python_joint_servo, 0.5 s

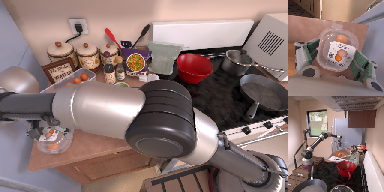R joints -67 50 56 3 76 76, 596 556 61, -6 -1 -100, 18 98 -2, 98. Camera 291 320 584, 61 -22 -76, -25 -96 7
arm.servo_j([-1.163, 0.876, 0.973, 0.055, 1.325, 1.329])
arm.gripper.move(0.098)

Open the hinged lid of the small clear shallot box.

arm.servo_j([-1.047, 0.898, 0.914, 0.362, 1.370, 1.382])
arm.gripper.move(0.089)
